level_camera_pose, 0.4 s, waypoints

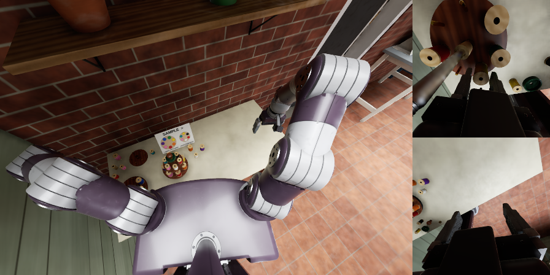R 296 607 407, 0 100 0, 100 0 10, 94. L -397 863 115, 0 100 0, 100 0 2, 41. Base. Camera 1739, 0 86 51, 100 0 0
R574652352500600500600500510094 L401716279500600500600500502041 B500500500

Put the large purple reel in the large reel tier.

L402708279500600500600500502041
